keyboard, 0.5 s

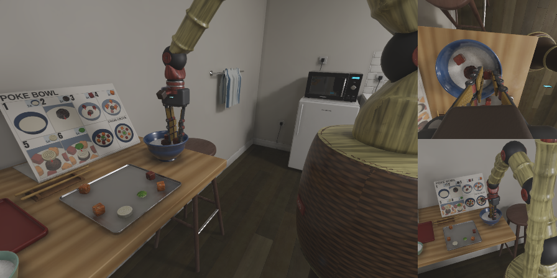R -116 278 764, -1 100 -1, 92 0 -39, 21. Base. Camera 1242, 1 35 94, 100 -2 0

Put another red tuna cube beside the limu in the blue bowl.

> f8 z15
